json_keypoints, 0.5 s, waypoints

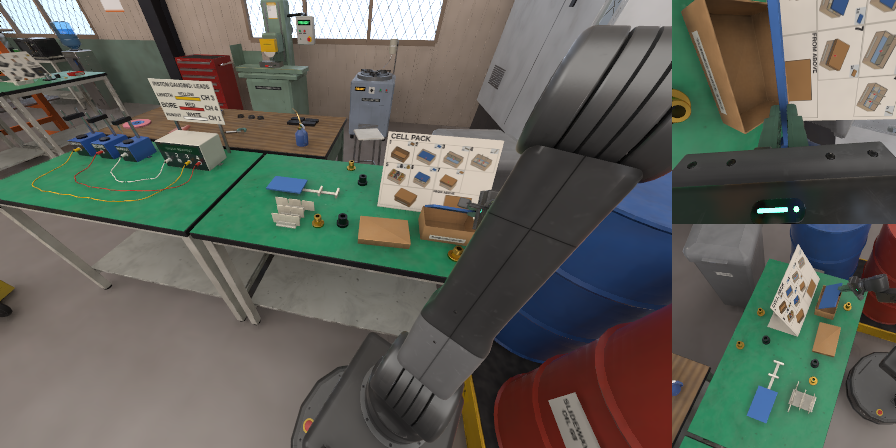R 596 32 146, 69 35 -63, 59 24 77, 7. Base. Camera -103 50 602, 59 44 -68, 60 -80 0
{"arm": {"points": [513.1, -9.7, 222.0, 588.4, 28.6, 135.7, 604.3, 35.0, 156.6]}, "base": [0.0, 0.0, 0.000]}

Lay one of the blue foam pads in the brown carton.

{"arm": {"points": [516.6, -2.6, 196.8, 595.8, 32.6, 113.1, 607.3, 37.8, 128.6]}}
